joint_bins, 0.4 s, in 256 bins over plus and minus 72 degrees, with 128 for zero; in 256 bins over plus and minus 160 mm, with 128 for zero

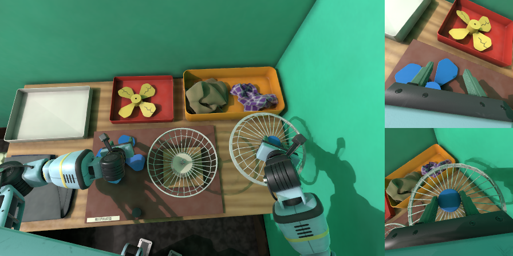R joints 96 44 -61 94 -133 76 46, 680 -287 1048, 70 -3 -72, -5 -100 0, 50. L joints 79 44 -75 114 -158 97 97, 537 269 870, 57 37 -74, 55 -83 1, 70. Torso joints 437. Base. Camera 375 -83 1729, 35 10 -93, 34 -94 3

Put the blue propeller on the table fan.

128 128 128 128 128 128 128 90 142 129 106 146 141 143 160 171 128 128 128 128
